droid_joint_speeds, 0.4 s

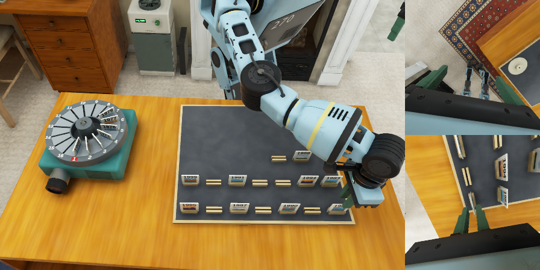R joints 105 28 -78 49 -101 92 -37, 658 -304 89, 0 0 -100, -84 55 1, 17. L joints 125 37 -75 113 108 -106 81, 407 145 284, 0 0 -100, 0 -100 0, 110. Torso joints 437. Base. Camera 736 -804 818, -50 34 -80, 56 83 0

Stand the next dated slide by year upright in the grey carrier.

[-0.02, 0.00, 0.00, 0.00, -0.01, -0.03, 0.01, 0.85, 0.00, 0.00, 0.00, 0.00, 0.00, 0.00, 0.00, 0.00, 0.000, 0.000, 0.000, 0.000]
